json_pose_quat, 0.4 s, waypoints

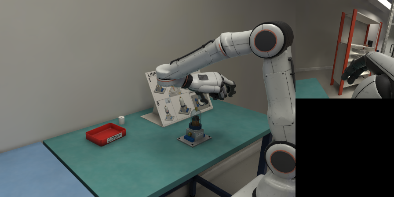R 463 -185 216, 2 -64 -77, -69 -56 45, 89, tips 21 11 177, 33 121 178, 9 122 178, -14 57 94, -30 55 85. Base. Camera -217 821 614, 71 -62 -33, -66 -76 0
{"arm": {"position": [0.463, -0.185, 0.216], "rotation": [0.312, 0.873, -0.347, 0.137], "gripper": 0.089, "thumb": [0.021, 0.011, 0.177], "index": [0.033, 0.121, 0.178], "middle": [0.009, 0.122, 0.178], "ring": [-0.014, 0.057, 0.094], "little": [-0.030, 0.055, 0.085]}, "base": [0.000, 0.000, 0.000]}

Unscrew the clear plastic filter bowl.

{"arm": {"position": [0.503, -0.125, 0.203], "rotation": [0.086, 0.908, -0.410, 0.015], "gripper": 0.084, "thumb": [0.021, 0.014, 0.177], "index": [0.033, 0.119, 0.178], "middle": [0.009, 0.120, 0.178], "ring": [-0.014, 0.058, 0.094], "little": [-0.029, 0.055, 0.085]}}
